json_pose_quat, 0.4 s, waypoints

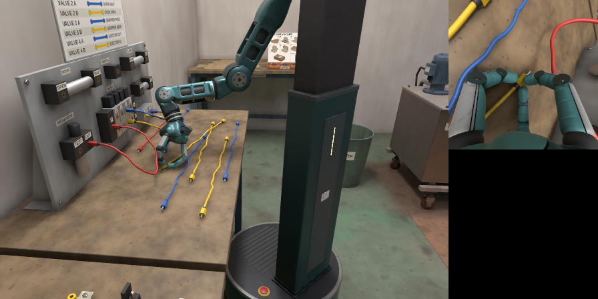R 164 452 813, -29 60 -75, 61 72 33, 16, tips 0 -20 142, 9 5 142, -16 9 140. Base. Camera -690 864 1290, 71 -56 -42, -62 -78 -2
{"arm": {"position": [0.164, 0.452, 0.813], "rotation": [0.244, -0.272, -0.894, -0.261], "gripper": 0.016, "thumb": [0.000, -0.020, 0.142], "index": [0.009, 0.005, 0.142], "middle": [-0.016, 0.009, 0.140]}, "base": [0.000, 0.000, 0.000]}

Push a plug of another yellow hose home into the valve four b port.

{"arm": {"position": [0.164, 0.452, 0.806], "rotation": [0.242, -0.276, -0.894, -0.257], "gripper": 0.000, "thumb": [0.000, -0.007, 0.134], "index": [-0.001, -0.001, 0.133], "middle": [-0.007, 0.004, 0.134]}}
